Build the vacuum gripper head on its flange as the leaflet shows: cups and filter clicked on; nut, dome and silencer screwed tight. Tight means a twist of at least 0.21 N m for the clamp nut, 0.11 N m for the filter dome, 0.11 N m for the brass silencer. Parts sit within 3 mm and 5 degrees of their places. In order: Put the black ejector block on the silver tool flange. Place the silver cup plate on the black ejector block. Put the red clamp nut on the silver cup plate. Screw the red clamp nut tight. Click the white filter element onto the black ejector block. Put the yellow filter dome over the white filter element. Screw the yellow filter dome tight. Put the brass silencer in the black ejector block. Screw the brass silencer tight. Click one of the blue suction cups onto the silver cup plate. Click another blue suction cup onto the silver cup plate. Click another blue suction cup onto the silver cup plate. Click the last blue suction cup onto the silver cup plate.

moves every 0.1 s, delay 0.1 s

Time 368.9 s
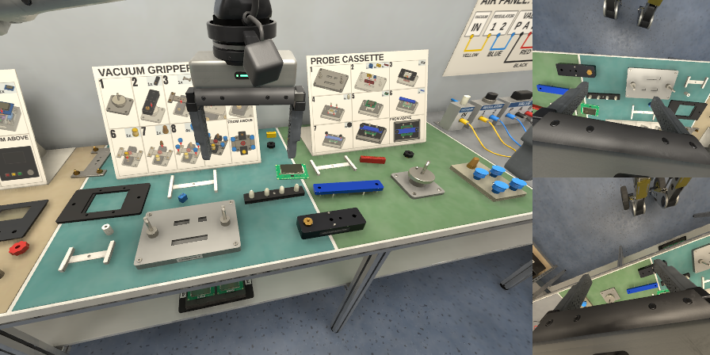C539 R573532294500600500400500498110e618490240 L496547324500600500400500498110e428502301 E498540

hold
B502500495
B508500482
B517500466
R501501501 B525499451
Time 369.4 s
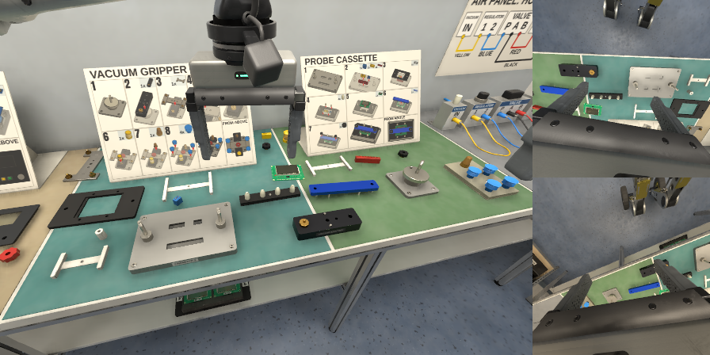C539 R573531294500600500400500498110e618490241 L496547324500600500400500498110e427502300 E498540

L501501502 B530498440
R501500500 L502500501 B532498433
B532498432
B530498437
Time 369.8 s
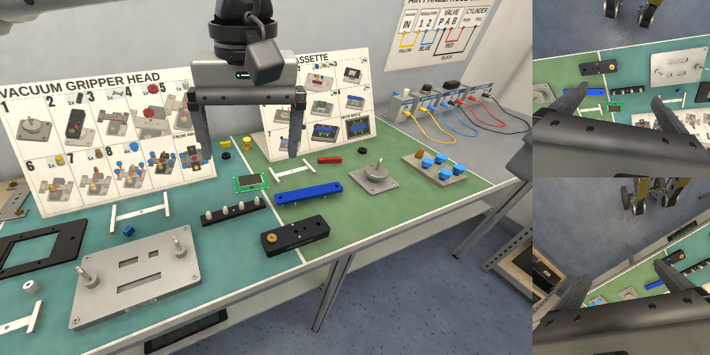C540 R573532294500600500400500498110e618490241 L496547324500600500400500498110e426502298 E498540

B526498447
B519499460
L499500499 B511500476
hold
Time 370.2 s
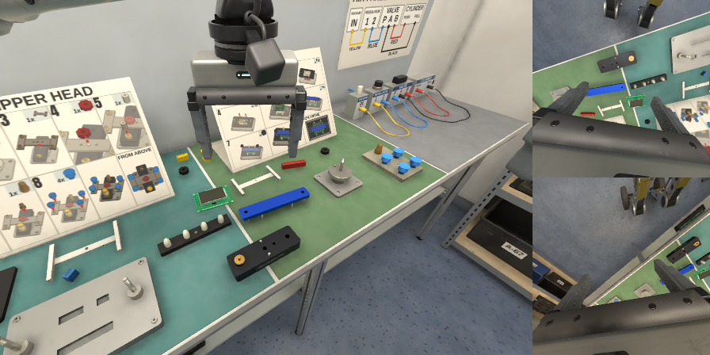C540 R573532294500600500400500498110e618490240 L496547324500600500400500498110e428502300 E498540

R499500500 L498500499
R499500500
L500500500
hold
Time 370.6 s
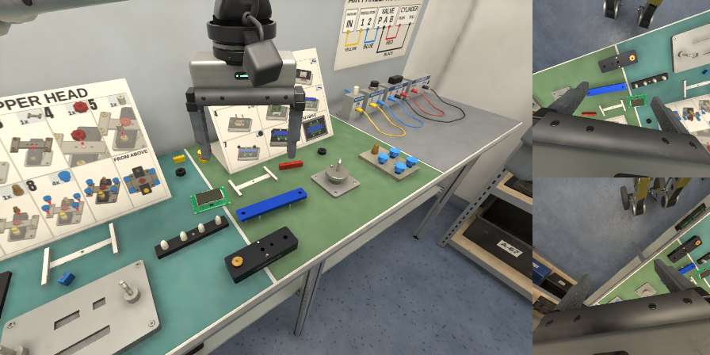C539 R573532294500600500400500498110e618490240 L496547324500600500400500498110e428502301 E498540

hold
R501504502500503500500 L501508500500503500500
R504512504500508500500 L501522499500508500460
R509528510500519500500 L502550498500518500500
R514543515500530500500 L503574496500529500500
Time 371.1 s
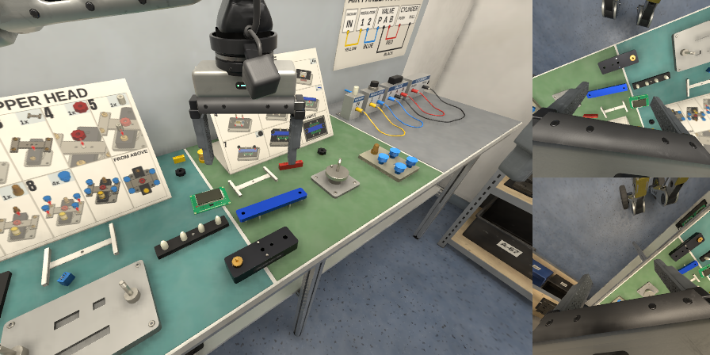C539 R573534295500600500400500503110e619490240 L496551324500600500400500503096e428504302 E498540

R520551520500539500500 L505581495500538500500e501541511
R524549522500544500500 L507572494500543500500e504535508
R524536522500546500500 L508549494500544500500
R523521522501546500500 L507528494500540500500
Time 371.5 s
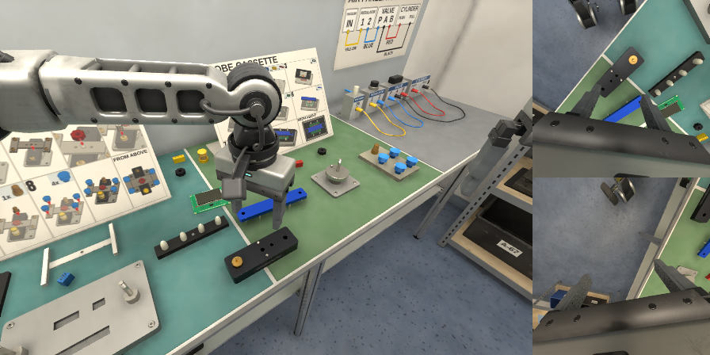C540 R581554303500600499416500554110e621495243 L498583322500600500415500553070e428520307 E498540

R521509520501542500500 L505520495500529500500
R517502517501535500500 L503520496500518500500
R511499512500524500500 L501515498500508500500
R505499506500513500500 L500508500
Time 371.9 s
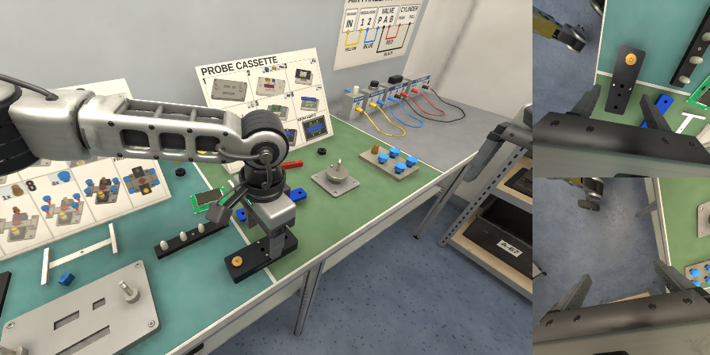C539 R590559311499600500463500593110e620493246 L500594320499600500447500585070e430527308 E498540

L500503500
hold
hold
L499501500500500500490
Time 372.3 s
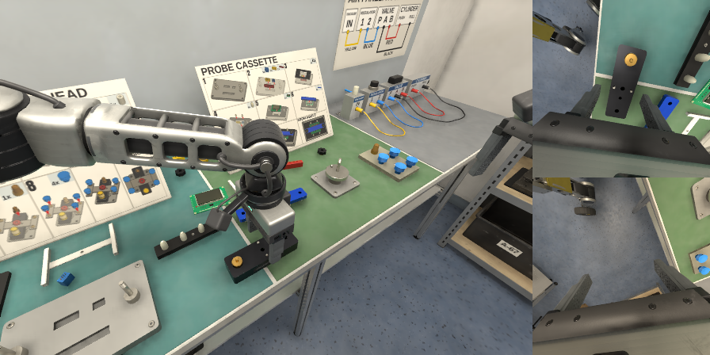C539 R592559313499600500474500597110e619492247 L500596320500600500448500586070e431528308 E498540

L498503501
L498505501
L498505501
L499505500
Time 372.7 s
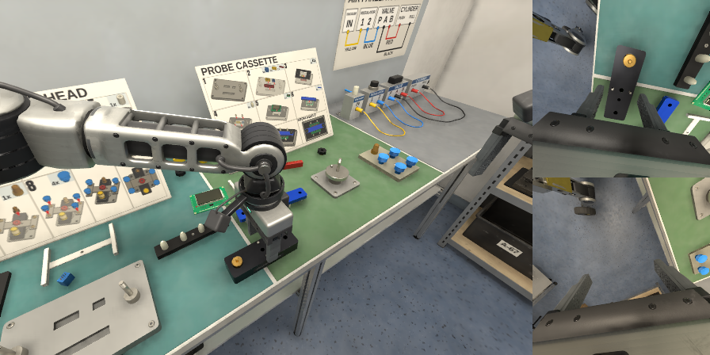C539 R592559313499600500474500597110e619492247 L500598320500600500448500586060e430529308 E498540

L501506500
L501506500
L500505500
L500504500
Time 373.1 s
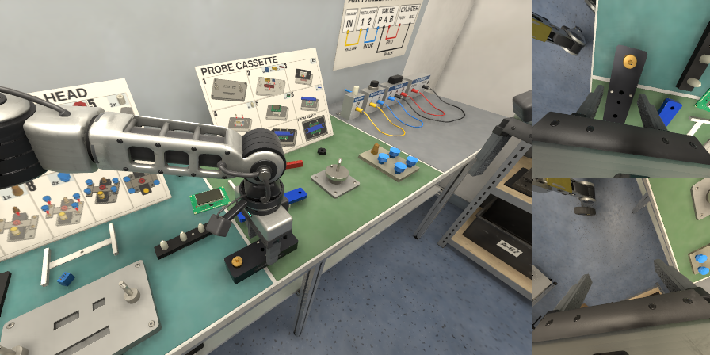C539 R592559313499600500474500596110e619492247 L500600320499600500448500586060e430530308 E498540

L500505500
L500506500
L500506501
L500505501
